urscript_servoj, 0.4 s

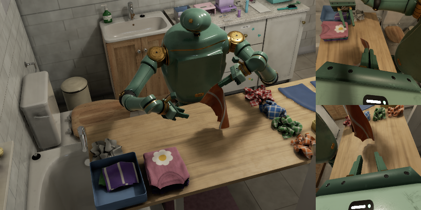R joints 70 47 -32 87 157 -120 -18, 523 -219 225, -13 80 -58, 99 16 0, 36. L joints 80 17 -35 98 141 -115 5, 465 -5 307, -22 -78 -59, -95 31 -6, 2. Torso joints 239. Base. Camera 1690 -587 1243, -77 16 -62, 26 96 -7
servoj([1.2278, 0.8162, -0.5666, 1.5161, 2.7456, -2.0954, -0.3172]) # right
rq_move(172) # right
servoj([1.3979, 0.2961, -0.6027, 1.7135, 2.4541, -2.0011, 0.0903]) # left
rq_move(250) # left
set_torso([0.239])
set_base([0.000, 0.000, 0.0000])

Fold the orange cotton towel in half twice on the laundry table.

servoj([1.2263, 0.7963, -0.5668, 1.4752, 2.7845, -2.1095, -0.3412]) # right
servoj([1.4372, 0.2522, -0.6494, 1.6394, 2.5566, -2.0633, 0.0213]) # left
rq_move(245) # left
set_base([0.000, 0.000, -0.0001])
